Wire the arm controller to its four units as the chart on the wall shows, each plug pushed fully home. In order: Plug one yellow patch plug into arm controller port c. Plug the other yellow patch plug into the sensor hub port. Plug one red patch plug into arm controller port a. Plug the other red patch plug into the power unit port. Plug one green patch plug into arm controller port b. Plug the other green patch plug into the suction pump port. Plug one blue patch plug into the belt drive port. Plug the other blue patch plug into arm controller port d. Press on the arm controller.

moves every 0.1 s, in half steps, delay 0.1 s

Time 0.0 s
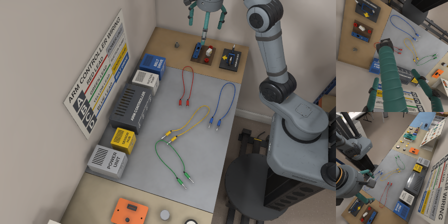C560 R537694462497600498577501437128e578640423

hold
R497500497
R490502490498500501500
R475506479497500503500
R461510465495500504500
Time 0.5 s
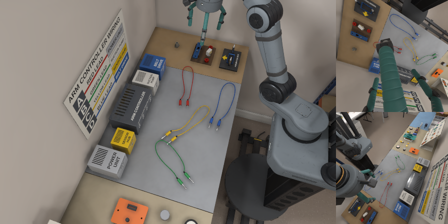C560 R535695460496600497577501437128e577640423

R450514453494500505500
R444524450495500504500
R455540467500502500500
R477554500508500494500
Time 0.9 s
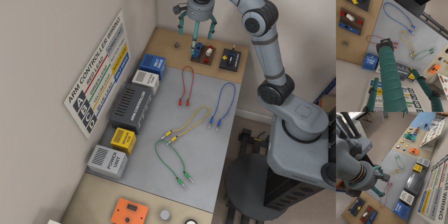C560 R524699450494600494577501437128e573640419

R505564535514498489500
R522570556519494485500
R529574561522492482500
R531578560523488481500
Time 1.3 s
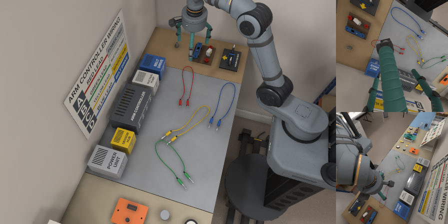C560 R526714459504600505579500439128e569642417

R530580556522484482500e481510495
R527582550522482485500e478510492
R523582541520478487500e480510491
R518586529517472489500e481512492
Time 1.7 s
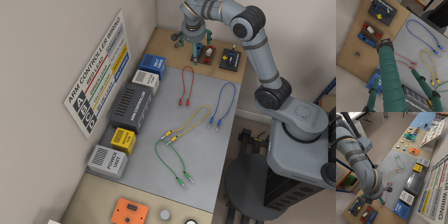C560 R532733470515597521586498448128e564645418

R513590516515470493500e482512491
R507592497510468497500e482514491
R501592476504464499500e482514491
R496594454497464503500e482514494
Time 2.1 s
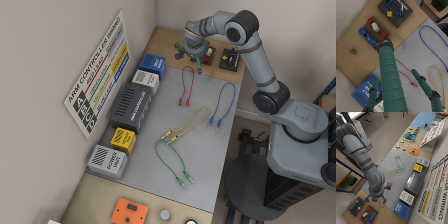C560 R534753472513594533595497469128e560648417

R493594434491464508500e484516493
R482584427490462513500e488516494
R463562438491458520500
R441538450492456525500
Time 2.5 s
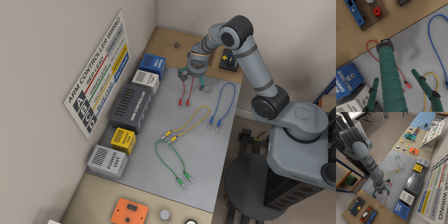C560 R531772458498596529600503498128e556652415

R431524450490456529500
R432516434487456531500e504508515
R440510420482456532500e507512512
R449504402478458530500e506512513
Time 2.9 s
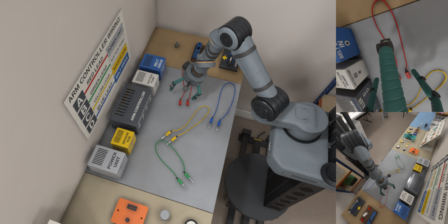C560 R517778445470594516592525529128e556654416

R459494395476462527500e504508512
R470488393473464524500e504508512
R482482394472468523500e504510517
R491478399474472521500e504510515
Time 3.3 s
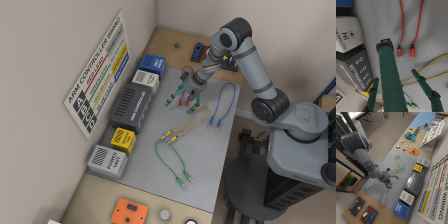C560 R509776421452587487574548547128e556656417

R498474409474474519500e506510513
R503474418476476514500e503508513
R506476431479480512500e502510512
R506478447483484511500e502508509
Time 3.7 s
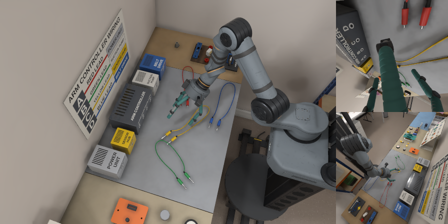C560 R509772403447577465560563549128e557657419

R506480459486488508500e502506509
R506486472491492505500e501502504
R504494486494496502500e503504500
R501498494e502504499
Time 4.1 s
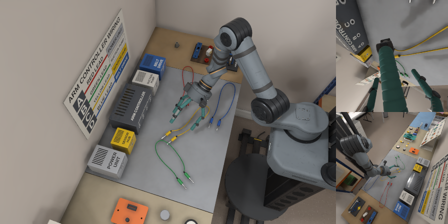C560 R511767393446570452552572547128e557658420

Re498500504
hold
hold
R497502500500500500460
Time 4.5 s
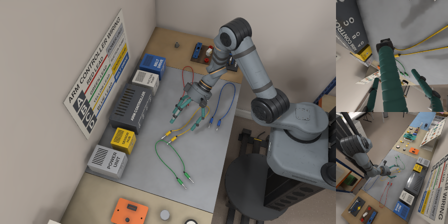C560 R511767393446569452552572546128e557658420

R494504499500500500460
R492508499500500500460
R488510502500500500460
R487510500500500500460
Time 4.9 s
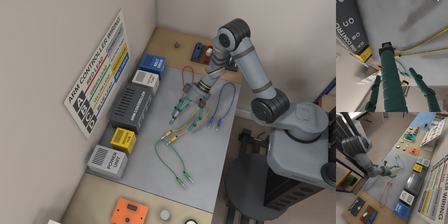C560 R509768393447569451552572546109e556659420

R487510500501500502460
R487512500501500502460
R487512500500500500460
R487512500500500500460
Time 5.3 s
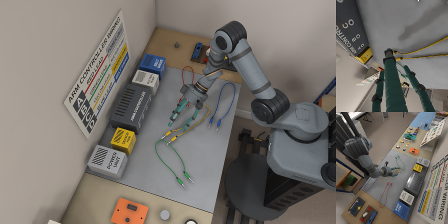C560 R506771392446569451551572546073e554662420

R487512500500500500460
R490512498500500500466
R493510498
R494508499
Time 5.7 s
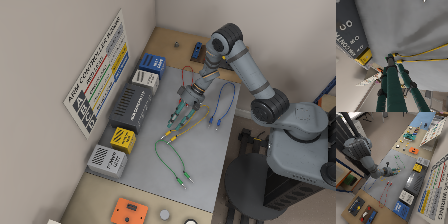C560 R504774392446569451551573546037e551665421

R496506498
hold
hold
R501500502
hold
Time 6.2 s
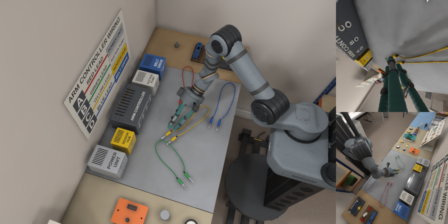C560 R503775392446569451551572546026e550666420

hold
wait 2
R496516495
R491532492
R488532489
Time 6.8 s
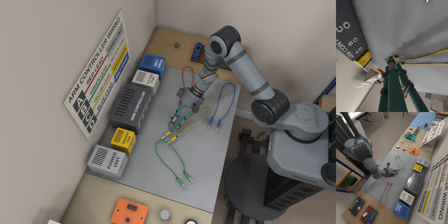C560 R503777391446569451551573546026e550667421

R488526489
R492518493
R496510498502500499483
R500506500
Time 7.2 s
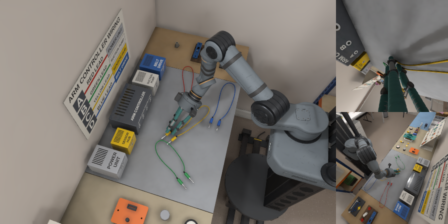C560 R501782389446569451551572546025e546673420

R502504499500500500500
hold
hold
hold
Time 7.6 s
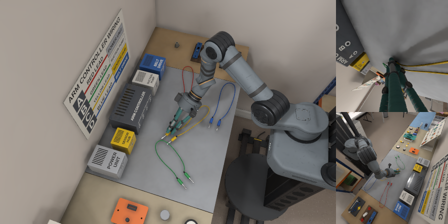C560 R501783389447569451551572547017e546673420

hold
hold
hold
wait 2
R500482500
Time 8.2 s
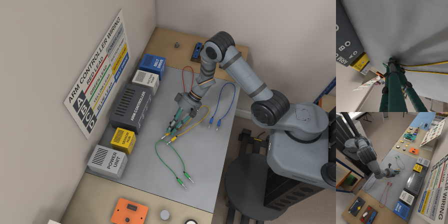C560 R501783389447569451551572547016e546673420

R500462503500504500500
R496452508500518500500
R493452513500532500500
R491460520500540500500
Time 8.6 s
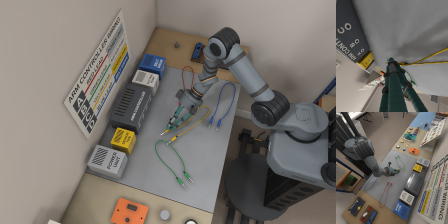C560 R500775391442569457555572542016e549667418

R489468527500546500500e525470454
R485478535500548500500
R486484540500548500500
R485492543500548500500
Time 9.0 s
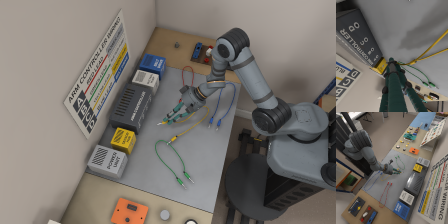C560 R498768397431569479566572520016e554659409

R483498542503550500500
R480506539503550500500
R478512536502548499500
R474518534502544499500
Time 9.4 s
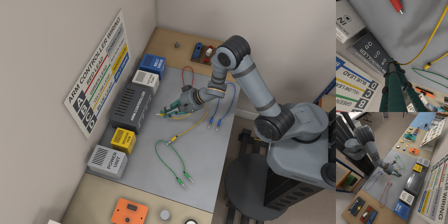C560 R494768406428569505569572494016e553658399

R473526527502536499500
R475528517502522499500
R478524510
R485514504500502500500
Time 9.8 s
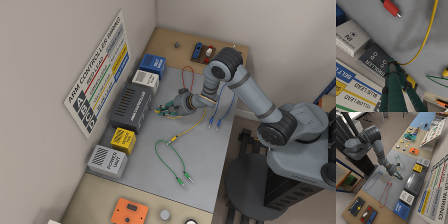C560 R488773411431569521566572480016e547663391

hold
hold
hold
hold
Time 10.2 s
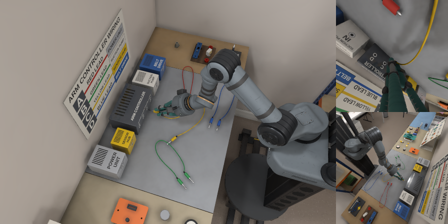C560 R487774411431569522566572479016e545665390

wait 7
R500500503
R497498505500502500500
R492498506
R488500504
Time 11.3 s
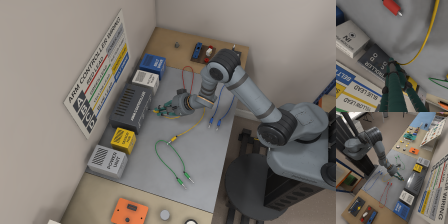C560 R487774412431569522566572479016e545665390

R485500504
R481500505
R478500508
R478500508
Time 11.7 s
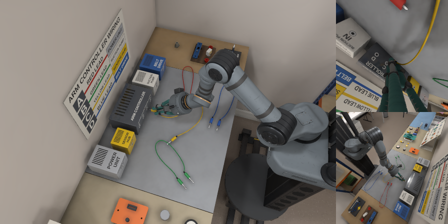C560 R483774413431569522566572479016e544665390

R473496511
R470496511
R466496512
R460498514
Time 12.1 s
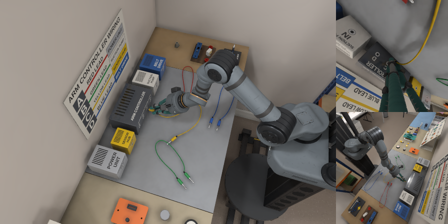C560 R481774414433571521568570478016e543665390

R470498511
R482496507
R493498503
R503500500
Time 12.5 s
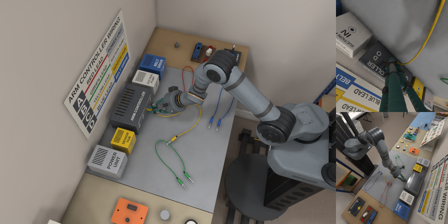C560 R478774415433571522568570478016e542666390

R504500499
hold
hold
hold
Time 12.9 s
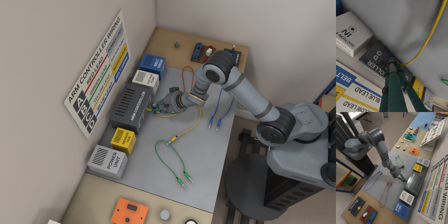C560 R478774415431569522566572479016e542666390

hold
R504500499500500500510
hold
hold
hold
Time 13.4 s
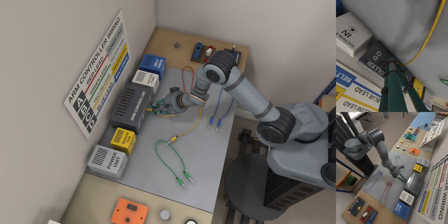C560 R479774414431569522566572479025e542666390

hold
hold
R512486496
R528472490500498500500
R541466480500484500500
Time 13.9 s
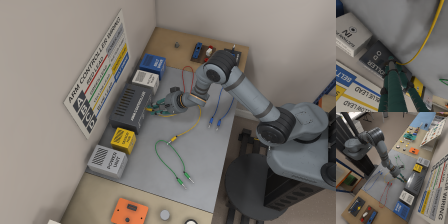C560 R480773414431569522566572479026e543665390

R544468472500470500500
R548476467500460500500
R547486460497452500500
R546492455497448500500
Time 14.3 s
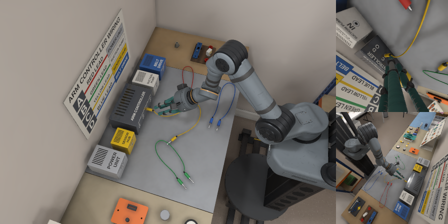C560 R490766409428569509569572493026e551657395

R546496452498448501500
R548500451498448501500
R545504451497448500500
R542512451497448500500
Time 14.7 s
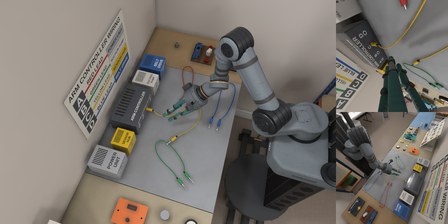C560 R500765399430569482567572519026e556656407

R540522450497450500500
R530532455498456501500
R520538464500462500500
R508538475499476498500
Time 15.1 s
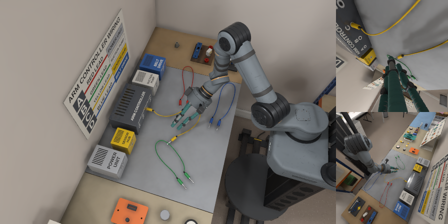C560 R508770389441569458556573541026e555660417

R500532484499490498500
R499518493
R499506498
hold
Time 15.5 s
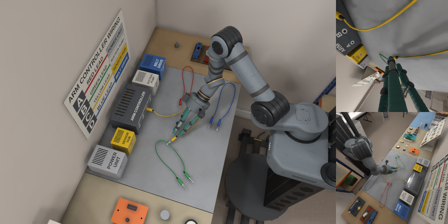C560 R509776385446569451551573546026e551667419

hold
hold
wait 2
R499510493
R497520487500498500500
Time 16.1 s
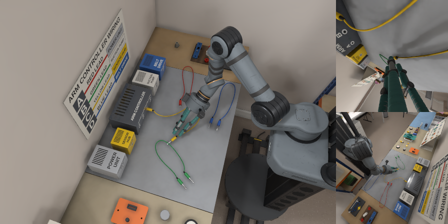C560 R509777385446569452551572546026e551667419

R492524486
R490522490
R493518495
R497512497500500500482
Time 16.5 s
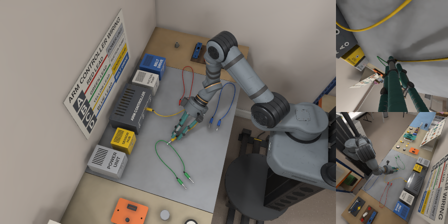C560 R507782382447569451551572547026e548671418

hold
R499504498
hold
R500502500
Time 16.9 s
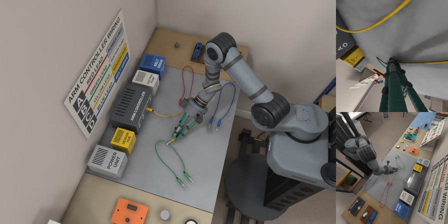C560 R507783382447569451551573547017e547673419

hold
hold
hold
hold
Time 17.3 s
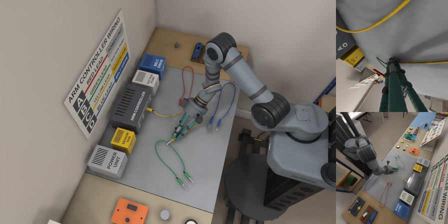C560 R507783382447569451551573547016e547673419

hold
hold
R514498512
R529494526
R544486542500502500500e547488539
